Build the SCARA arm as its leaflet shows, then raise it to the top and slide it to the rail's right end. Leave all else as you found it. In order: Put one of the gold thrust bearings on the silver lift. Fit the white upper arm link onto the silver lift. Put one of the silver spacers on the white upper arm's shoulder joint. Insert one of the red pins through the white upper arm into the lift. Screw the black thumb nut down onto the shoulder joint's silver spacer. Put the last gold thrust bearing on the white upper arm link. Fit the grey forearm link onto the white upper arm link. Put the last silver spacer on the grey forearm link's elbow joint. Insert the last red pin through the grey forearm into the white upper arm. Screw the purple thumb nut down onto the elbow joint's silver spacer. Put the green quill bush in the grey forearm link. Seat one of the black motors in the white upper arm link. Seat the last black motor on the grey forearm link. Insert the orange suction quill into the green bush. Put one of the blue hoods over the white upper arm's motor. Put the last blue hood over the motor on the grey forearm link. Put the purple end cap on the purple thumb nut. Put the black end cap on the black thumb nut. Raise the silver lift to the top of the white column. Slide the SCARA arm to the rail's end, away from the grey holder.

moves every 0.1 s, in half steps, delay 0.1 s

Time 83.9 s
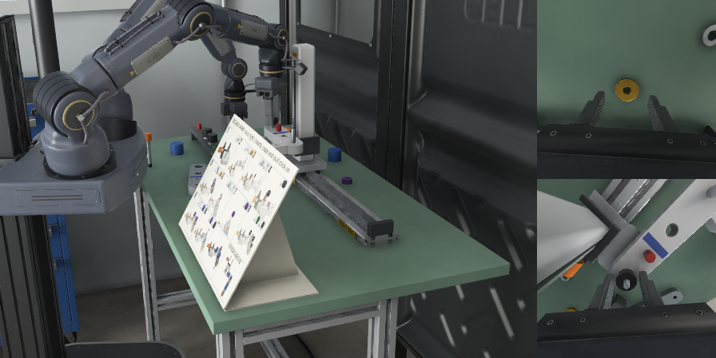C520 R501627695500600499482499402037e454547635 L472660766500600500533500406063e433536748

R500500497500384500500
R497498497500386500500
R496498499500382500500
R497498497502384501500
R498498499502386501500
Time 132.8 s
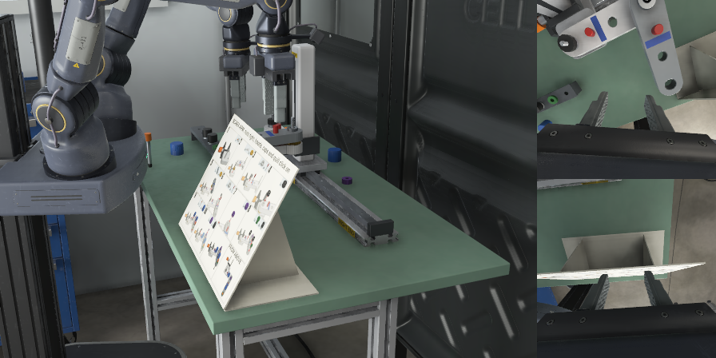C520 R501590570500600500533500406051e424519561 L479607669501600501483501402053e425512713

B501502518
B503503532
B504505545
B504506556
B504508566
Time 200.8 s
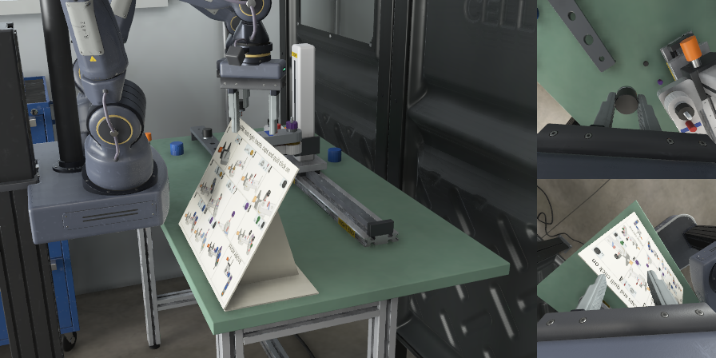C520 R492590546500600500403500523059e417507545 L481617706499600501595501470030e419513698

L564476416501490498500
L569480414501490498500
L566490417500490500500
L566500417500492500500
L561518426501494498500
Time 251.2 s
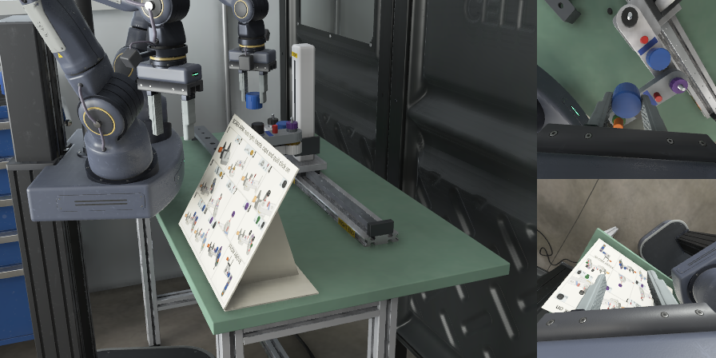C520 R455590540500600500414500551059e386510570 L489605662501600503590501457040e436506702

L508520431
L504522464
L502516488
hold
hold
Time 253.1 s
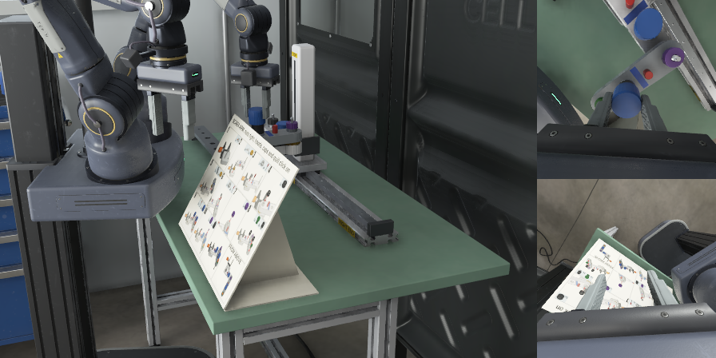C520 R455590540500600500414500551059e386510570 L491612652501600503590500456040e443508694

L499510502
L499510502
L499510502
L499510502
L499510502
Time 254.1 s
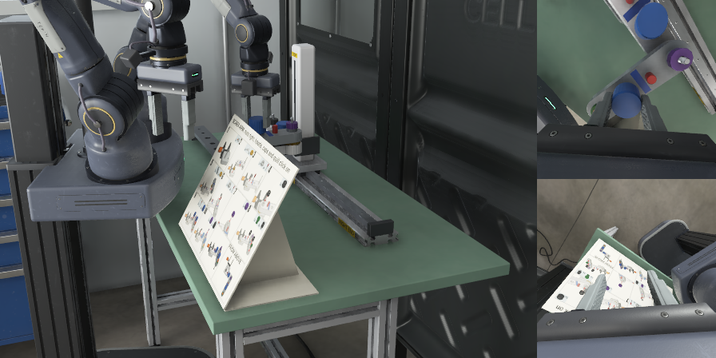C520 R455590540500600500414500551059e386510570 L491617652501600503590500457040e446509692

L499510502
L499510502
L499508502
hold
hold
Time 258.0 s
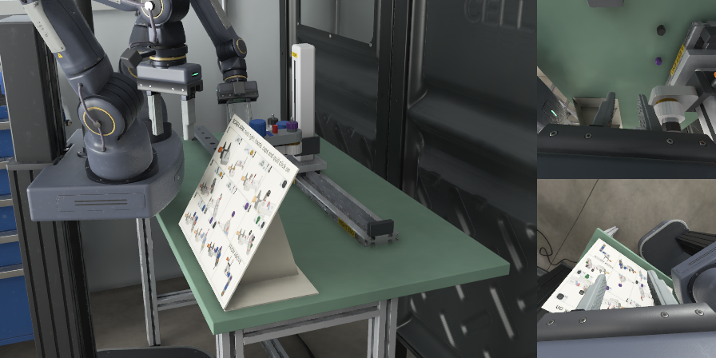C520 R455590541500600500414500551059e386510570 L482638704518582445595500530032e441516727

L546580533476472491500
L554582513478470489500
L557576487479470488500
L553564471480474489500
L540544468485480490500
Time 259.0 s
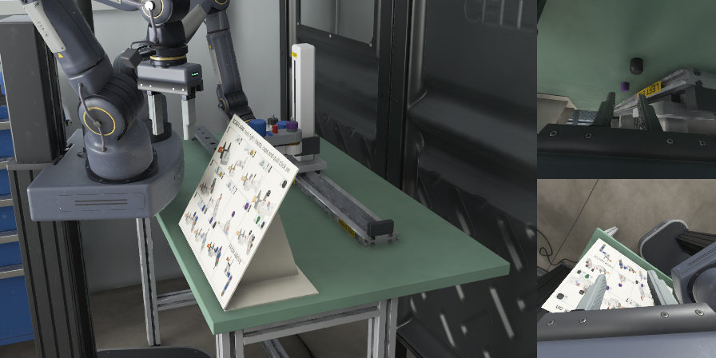C520 R455590541500600500414500551059e386510570 L497660701543565437582500557032e457547750

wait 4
L500498497
hold
hold
hold
L502506494
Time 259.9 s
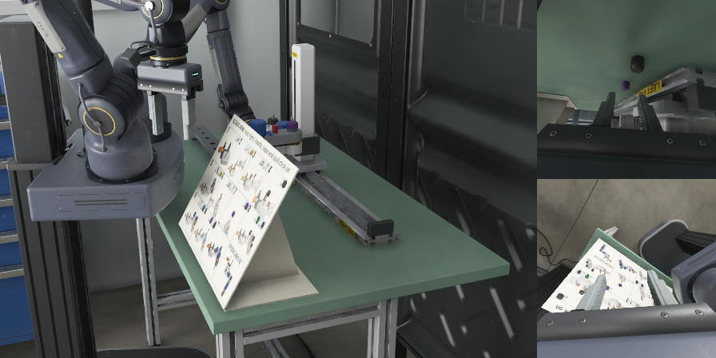C520 R455590541500600500414500551059e386510570 L498660700543565437582500557032e457546750

L507514485
L513522475
L517528467
L515526469
L511518480498500499500
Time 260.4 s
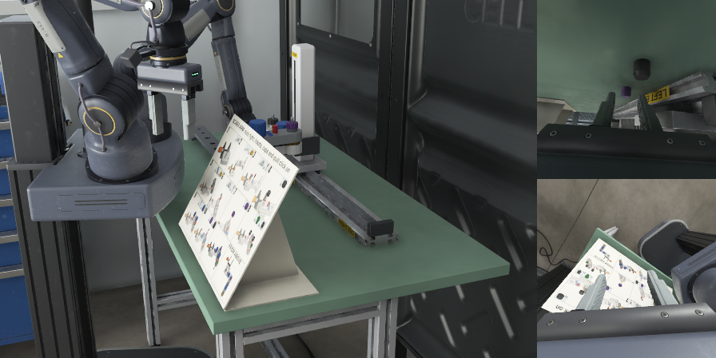C520 R455590541500600500414500551059e386510570 L502666694543565437582500557032e462554751

L505508491
L500502497500500500500
hold
L498498499500500500474
hold
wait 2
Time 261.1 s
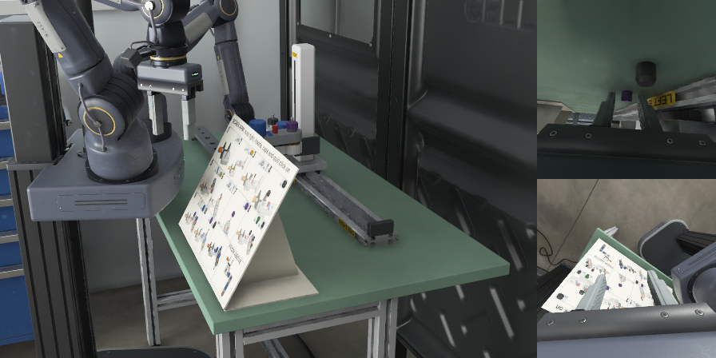C520 R455590541500600500414500551059e386510570 L502667693543564437582500557032e463555751

hold
hold
hold
hold
L499498502
L497488503
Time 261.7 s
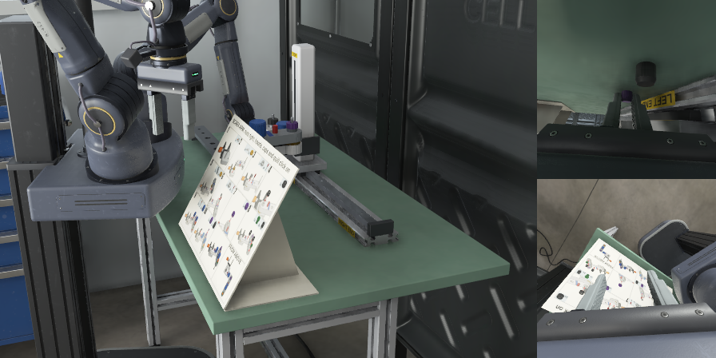C520 R455590541500600500414500551059e386510570 L502667693543564437582500557015e463555751

L494476508
L481460520
L468446536500502500500
L453430544500510500500
L443418544500518500500
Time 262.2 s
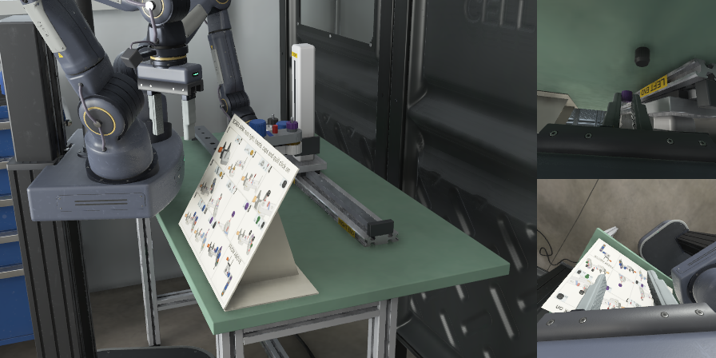C520 R455590541500600500414500551059e386510570 L496656700542564436584500555015e455542748

L439412536500528500500
L436408527500538500500
L436404517500542500500
L437404510500542503500
L439400502500542503500
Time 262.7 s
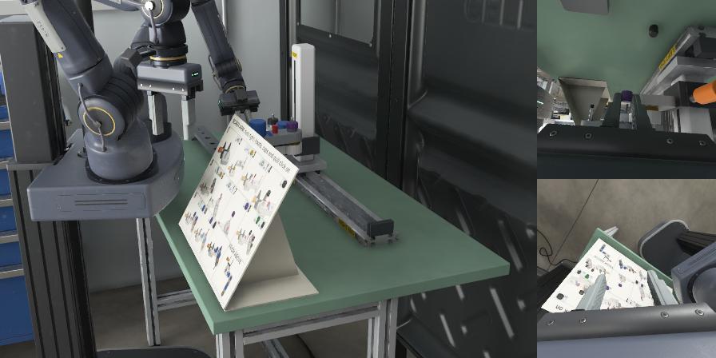C520 R455590541500600500414500551059e386510570 L480632707521565427596499527015e441522737

L443398494500542500500
L449396484500540500500
L455396476499542502500
L464398465499542502500
L473400454499542502500
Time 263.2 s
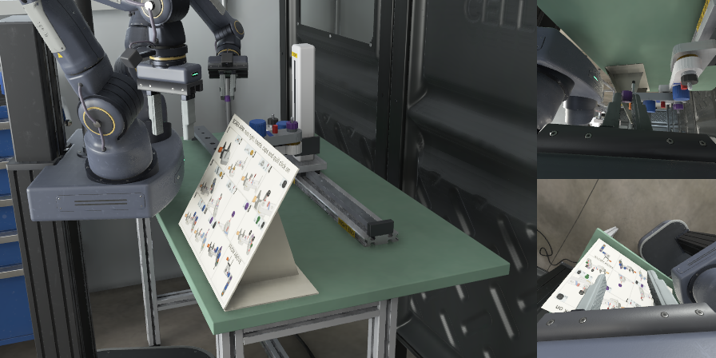C520 R455590541500600500414500551059e386510570 L467603701491566425599500488015e423510724

L487406443499540502500
L504416433497540500500
L524428424497540500500
L541444419499540502500
L556466419499540502500
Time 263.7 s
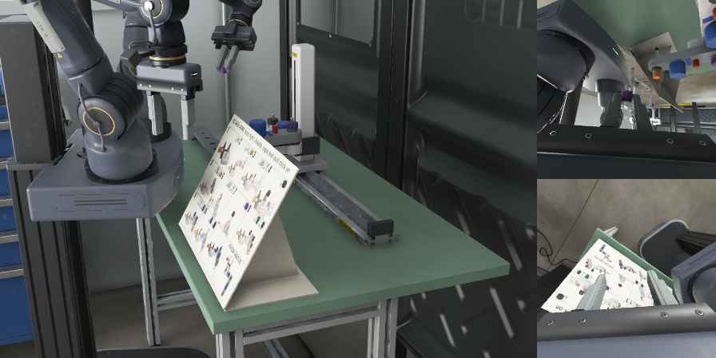C520 R455590540500600500414500551059e386510570 L471585685467566432590501457015e422509721

L568484424498540499500
L576502430498538499500
L580516434500540500500
L578530443500538500500
L579538448500538500500
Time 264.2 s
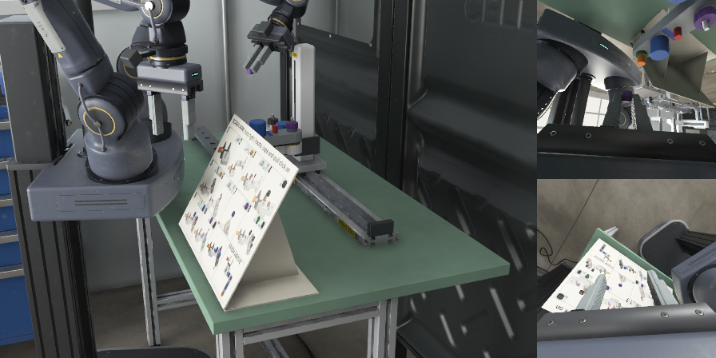C520 R455590540500600500414500551059e386510570 L493588666442565451566502425015e454518718

L578548456500538500500
L575558463498538499500
L565568471498536499500
L555574478500536500500
L536562488500528500500
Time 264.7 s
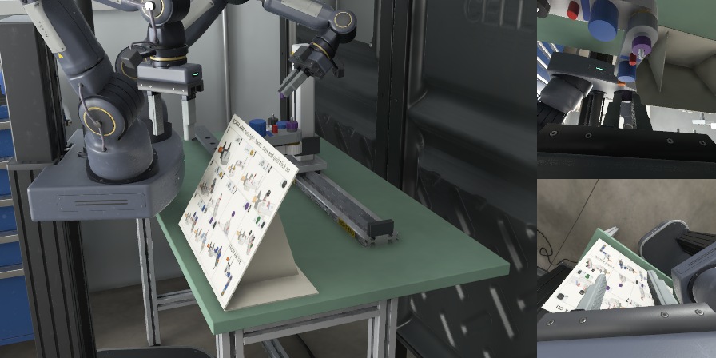C520 R455590540500600500414500551059e386510570 L509602658430565470541502409015e482539703

L515544497500518500500
L503522503
hold
hold
hold
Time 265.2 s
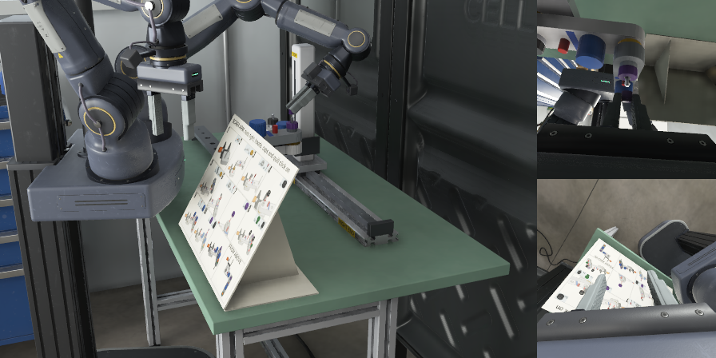C520 R455590540500600500414500551059e386510570 L512608658427564476533502406015e486544700

hold
hold
L497500503
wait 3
L496498502
L497496500501496498500
L497498500
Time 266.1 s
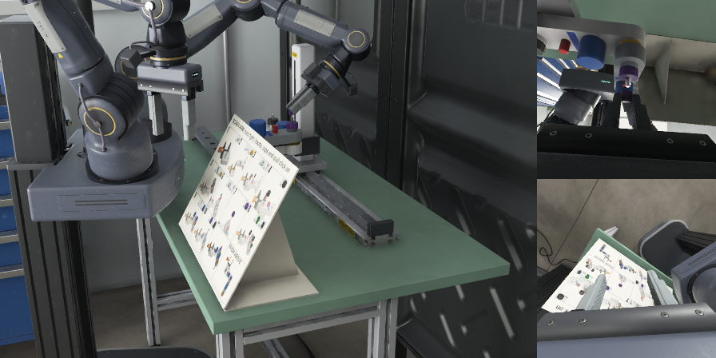C520 R455590540500600500414500551059e386510570 L511608658428565476534502406015e485544700

L497504500
L499510502500498500500
L499510502
L497508503
L496508502
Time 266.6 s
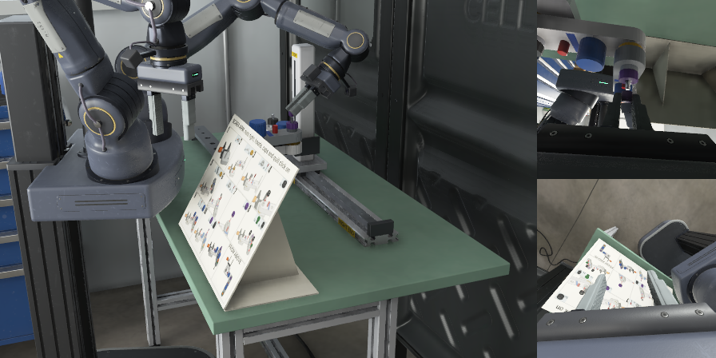C520 R455590540500600500414500551059e386510570 L511610658428565474536503407015e485544700

L497510500
L497510500
L499510502
L499508502
L499508502
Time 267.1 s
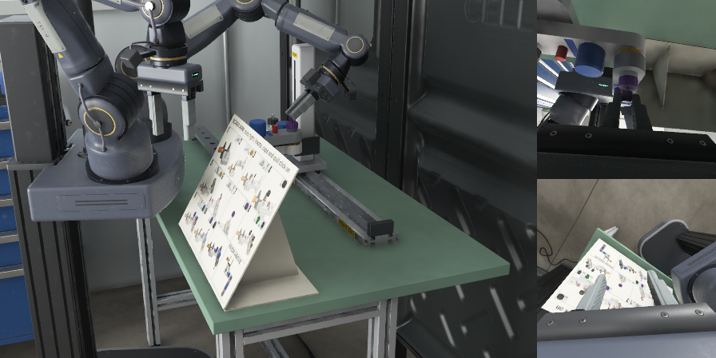C520 R455590540500600500414500551059e386510570 L512613658429565474536503407015e486545700

L496510502
L496508502
L496508502
hold
hold
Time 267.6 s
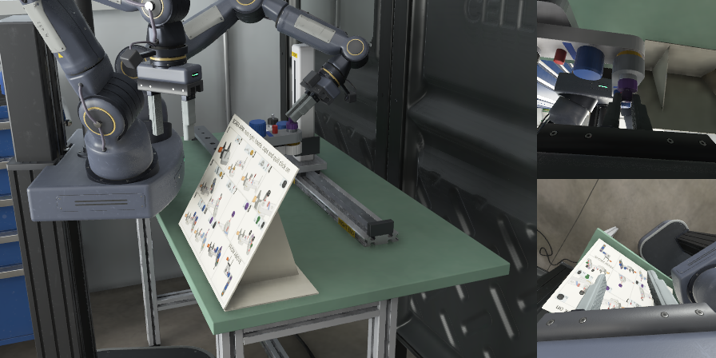C520 R455590540500600500414500551059e386510570 L512614658428565474536502407015e486546700

L499498502500500500500
hold
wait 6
L497500500500500500514
L497500500500500500511
hold
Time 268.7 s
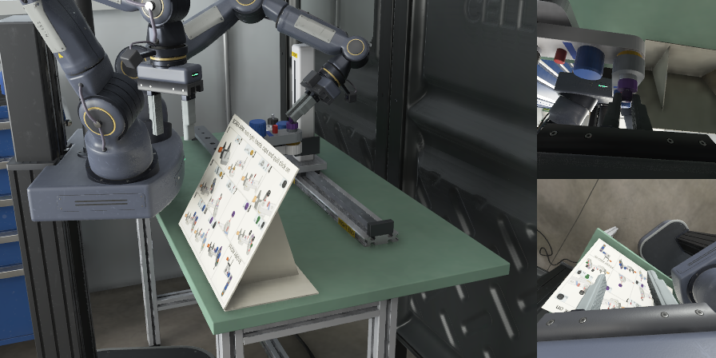C520 R455590540500600500414500551059e386510570 L512614658428565474536503407015e486546700

hold
L499498502
hold
L499496502
L496488502
L495474503500504497500
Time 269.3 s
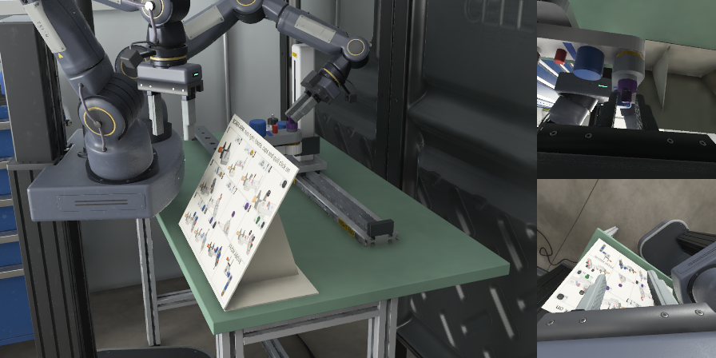C520 R455590540500600500414500551059e386510570 L512613658428565474536502407026e486545700

L485456509502514491500
L473444517503524487505
L457448527503530484500
L445464535503532484500
L439478546503534484500
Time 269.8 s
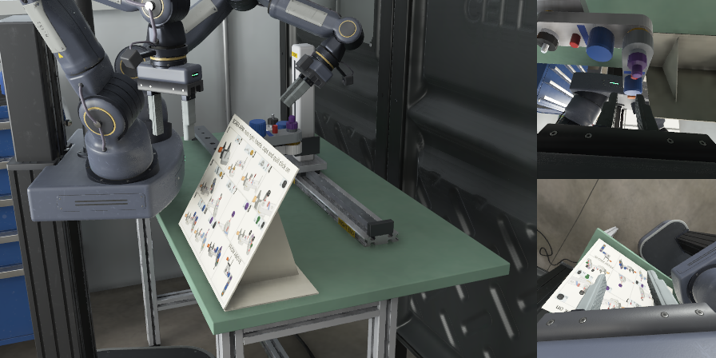C520 R455590540500600500414500551059e386510570 L504602663432573490516501401030e477533702

L439488548501534483497
L444496552500534482500
L446502556500534482500
L452512561498534483507
L459518562498532483500
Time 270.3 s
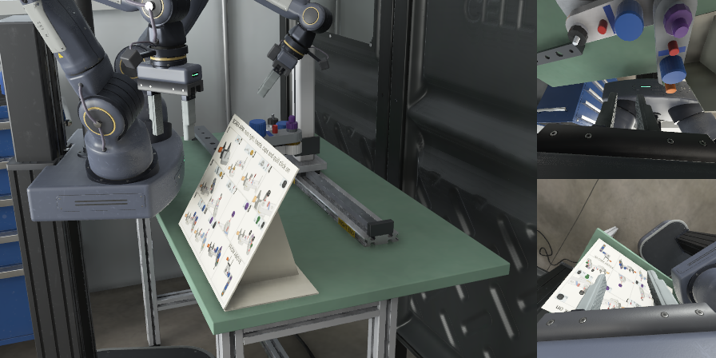C520 R455590540500600500414500551059e386510570 L490601675443582507489501401027e462520709

L466526566496532483500
L472532565494534482500
L482538563493534484500
L490544562493532484500
L497550560493532484500
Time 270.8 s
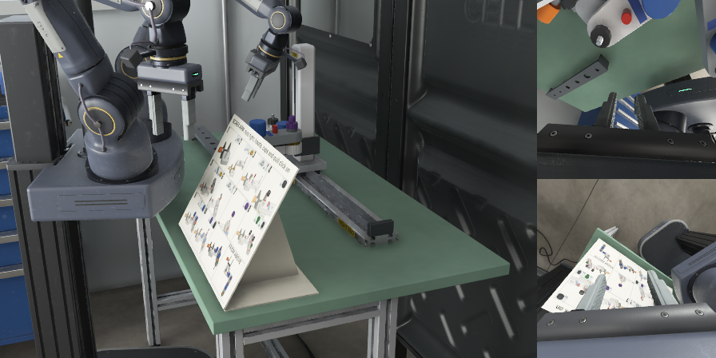C520 R455590540500600500414500551059e386510570 L484610692460590518460500408028e450515716

L504554555493534484500
L509556549490534484500
L513562544489532485500
L515564538489532485500
L516566534487534487500
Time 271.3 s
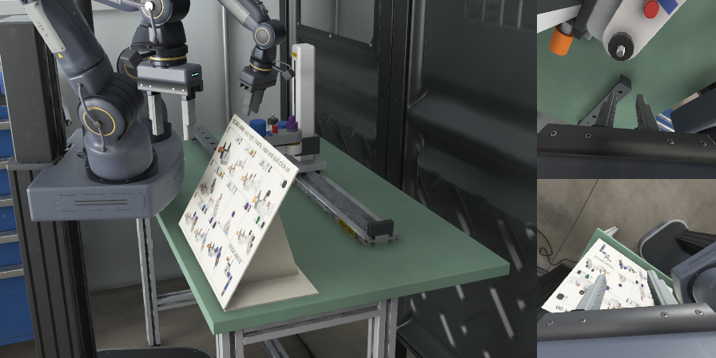C520 R455590540500600500414500551059e386510570 L486627706480596518433500426028e448516722

L515566528487532487500
L516568524487532487500
L513572519485532487500e524532533
L513572513483532489500
L509572508485532490500
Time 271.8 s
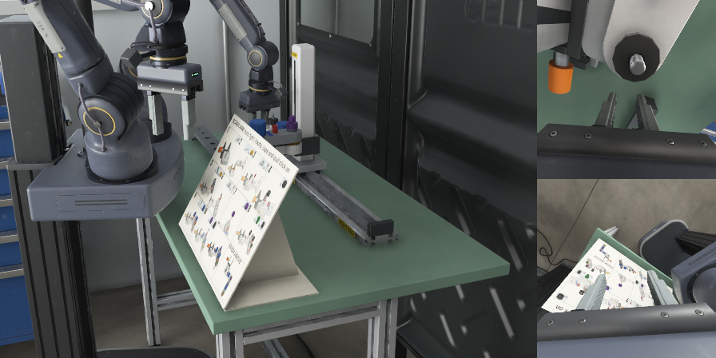C520 R455590540500600500414500551059e386510570 L490643711493599510416500446028e454524729

L507570504486532491500
L504554501487524494500
L502536501491516495500
L498518499495508496500
hold
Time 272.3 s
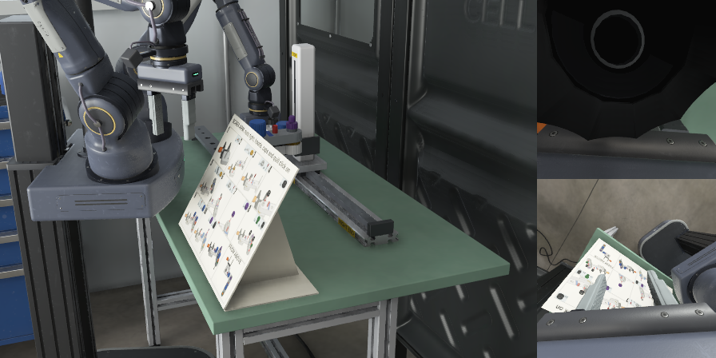C520 R455590541500600500414500551059e386510570 L492658712500600500406500466028e460532734

L497500500500500500500
L499498502
hold
L498500499
L500508500
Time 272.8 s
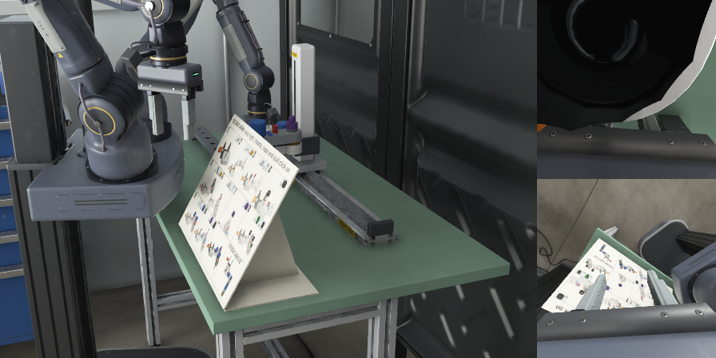C520 R455590541500600500414500551059e386510570 L492658712500600500406500467028e460532735

L500520500
L501536498
L502544501
L500540500
L499528502
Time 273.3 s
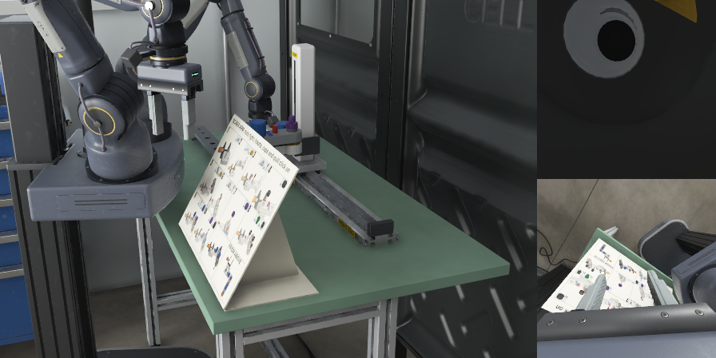C520 R455590541500600500414500551059e386510570 L492667712500600500406500467028e467538734

hold
hold
L498498499500500500479
hold
hold
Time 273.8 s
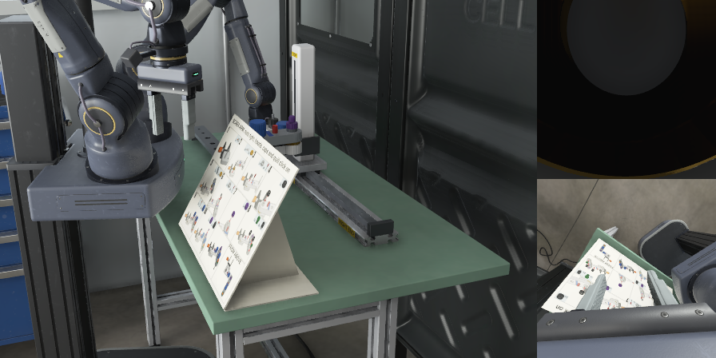C520 R455590541500600500414500551059e386510570 L492669712500600500406500467028e468539733

hold
hold
hold
hold
L498492499
L498478499
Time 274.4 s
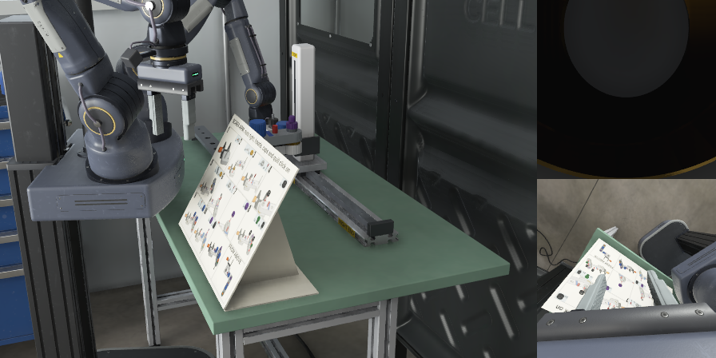C520 R455590541500600500414500551059e386510570 L492668712500600500406500467015e468539733

L497456500
L496430499
L494410495
L492400491
L491400485
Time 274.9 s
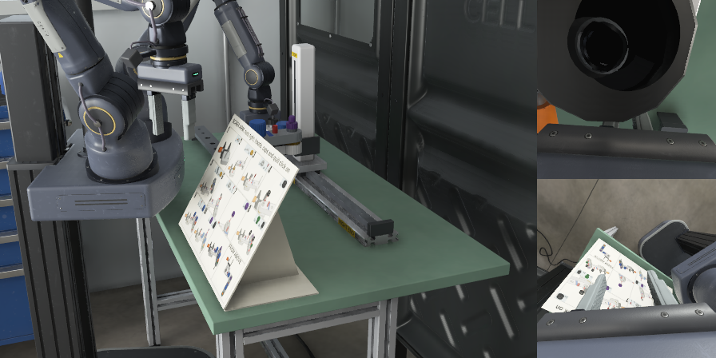C520 R455590541500600500414500551059e386510570 L492650711500600500406500467015e454527734

L492398481
L493400474
L496398468
L502402463
L512408458
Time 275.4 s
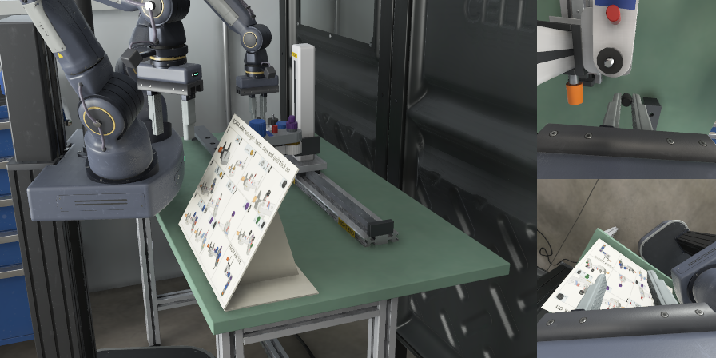C520 R455590540500600500414500551059e386510570 L491624704500600500406500467015e436514728

L527422458
L537440461
L541472469
L535508480
L523528491e539520509
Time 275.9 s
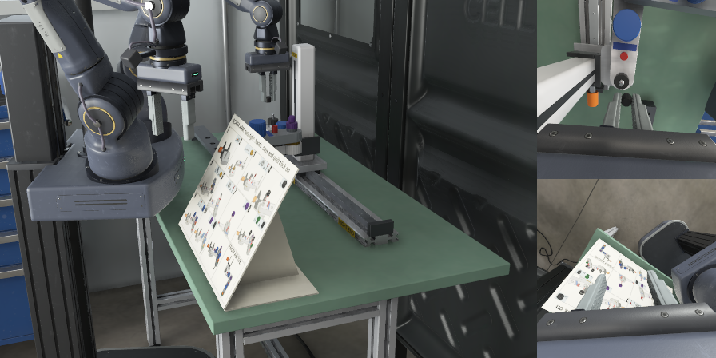C520 R455590540500600500414500551059e386510570 L499613695499600500406499467015e439514726

L511532496
L503524500
hold
hold
L497498500
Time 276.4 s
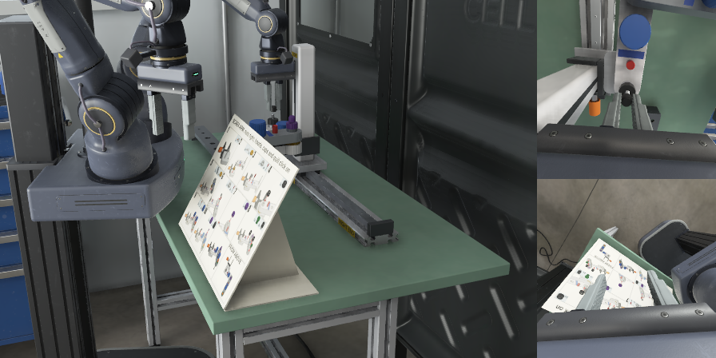C520 R455590540500600500414500551059e386510570 L501617694500600500406500467015e444517727

L497502500
L496506502
L496508502
L496508502
L497510500
L497510500501500498500
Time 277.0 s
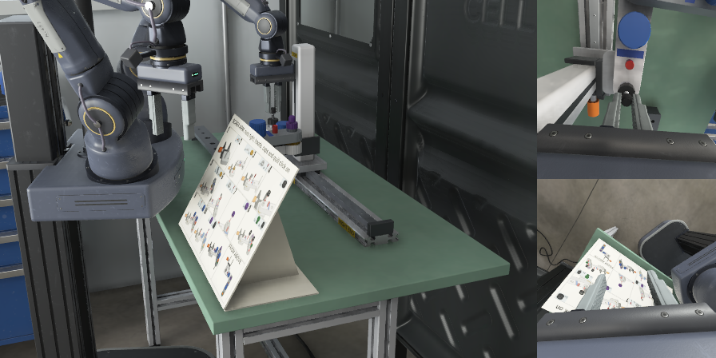C520 R455590540500600500414500551059e386510570 L501620694500600500406500467015e444517727

L497508500
L497508500
L500508500
L498510499
L498510499
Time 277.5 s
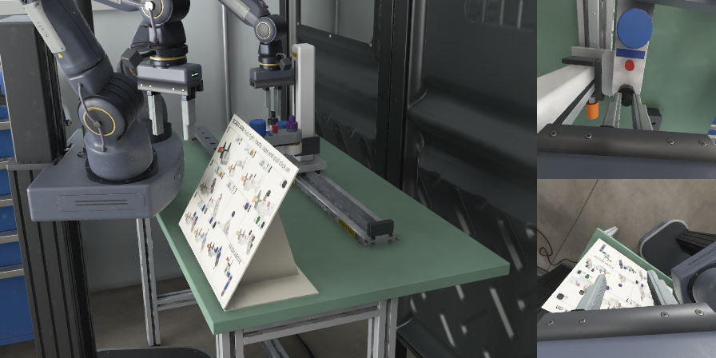C520 R455590540500600500414500551059e386510570 L501622695500600500406500467015e446518727

L497510500
L497512500
hold
L500500500
L498500499
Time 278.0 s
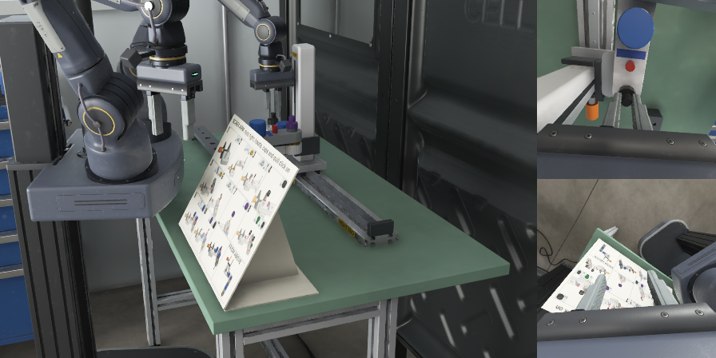C520 R455590540500600500414500551059e386510570 L501622695500600500406501467015e446518727

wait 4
L498500499500500500514
L498500499500500500511
hold
hold
hold
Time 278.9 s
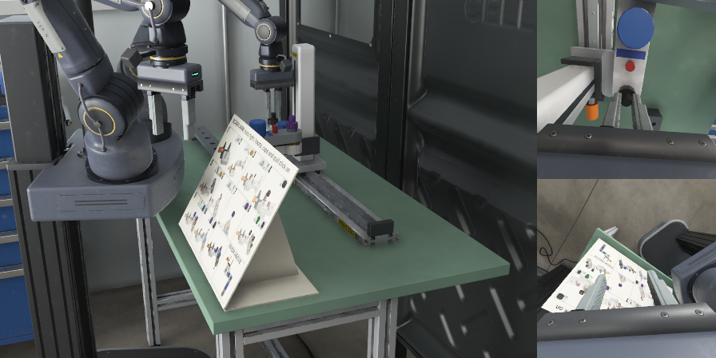C520 R455590541500600500414500551059e386510570 L501622694500600500406500467023e446518727

hold
L497494500
L497482500
L495468503
L488460511
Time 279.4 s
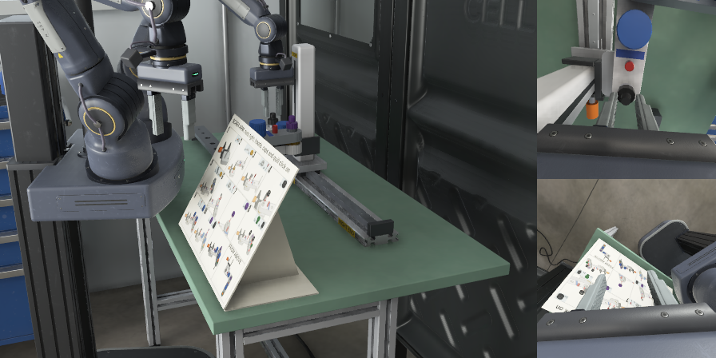C520 R455590540500600500414500551059e386510570 L501619694500600500406500467026e444517727

L477464528500500500524
L462484552
L457506574
L471528585
L496542583
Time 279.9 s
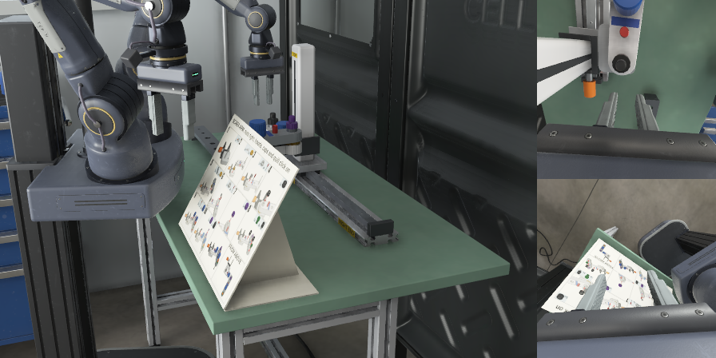C520 R455590540500600500414500551059e386510570 L493617709500600500406501467039e432513728

L532550568
L563548552
L580546532500500500500
L577542517
L550534505
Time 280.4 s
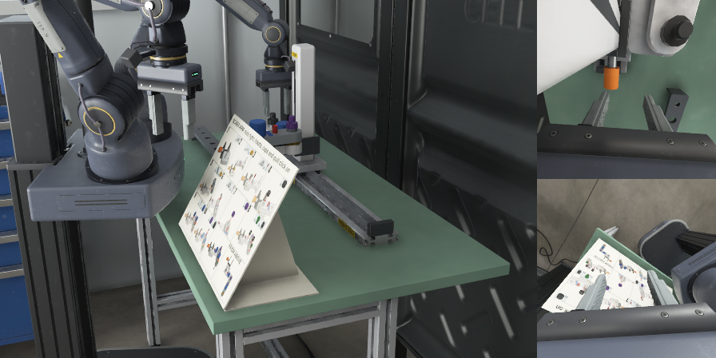C520 R455590541500600500414500551059e386510570 L508630721500600500406499467050e447523734

L526522500
L508510499
L501502498
hold
hold
hold
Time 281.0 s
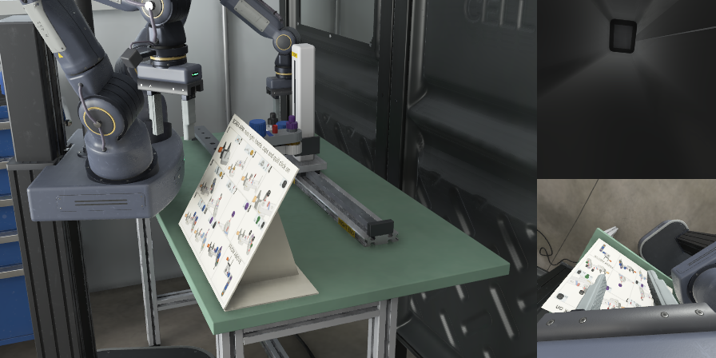C520 R455590541500600500414500551059e386510570 L511633721500600500406500467050e451526735

hold
hold
L497498497
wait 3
L499510502
L499524502
L499544502
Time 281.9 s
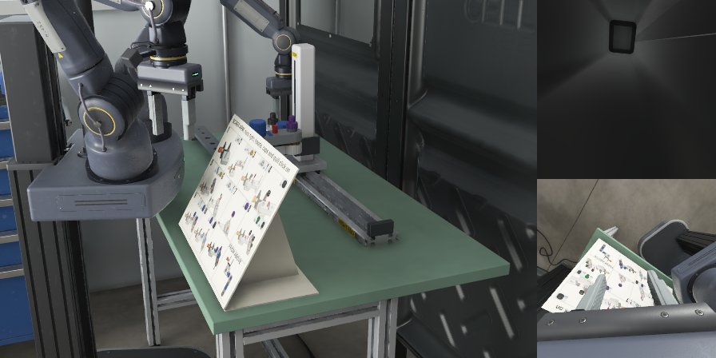C520 R455590540500600500414500551059e386510570 L511635721500600500406500467050e453527735

L499552502
L499548502
L499532502500500500500
L498514499
L498504499
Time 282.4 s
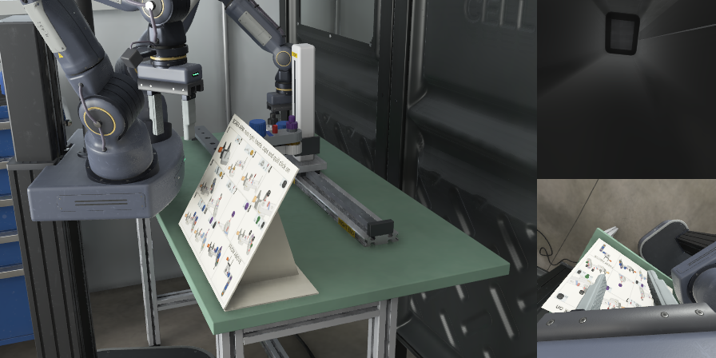C520 R455590541500600500414500551059e386510570 L512645721500600500406500467050e458532736

hold
L497498500500500500466
hold
hold
hold
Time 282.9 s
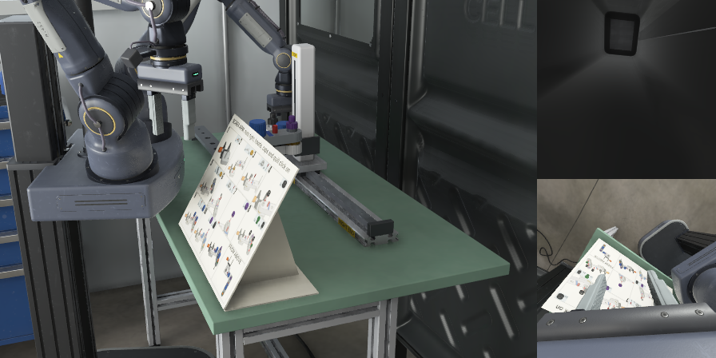C520 R455590541500600500414500551059e386510570 L512646721500600500406500467028e458532736

hold
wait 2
L497488500
L497472500
L497444500
L498416499
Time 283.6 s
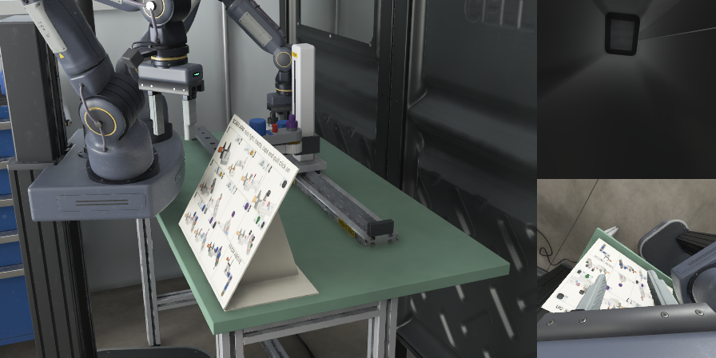C520 R456590541500600500414500551059e386510570 L512642721499600500406499467027e456530736

L498402499
L498388499
L498386499
L498392499
L497400500e464476491
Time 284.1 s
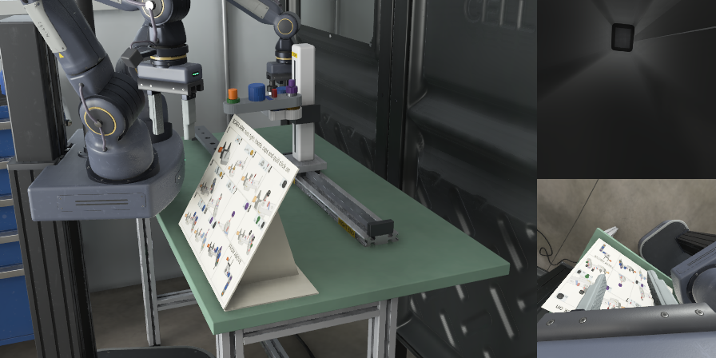C520 R455589541500600500414500551059e385510570 L512616721499600499406499467027e445521732

L497402500
L497406500
L497412500
L498430499
L497450500
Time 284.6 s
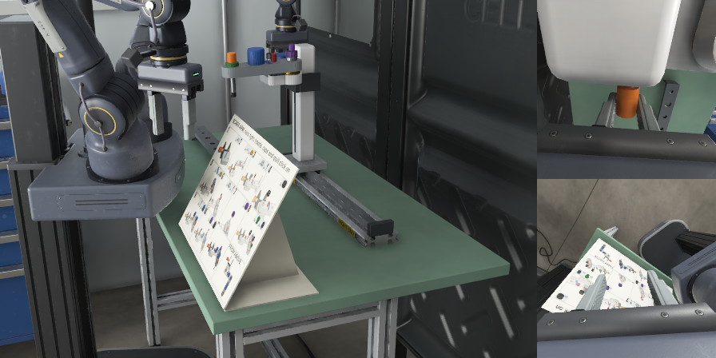C520 R455590541500600500414500551059e386510570 L512598721499600499405499467027e437516730

L497466500
L497472500
hold
hold
hold
hold
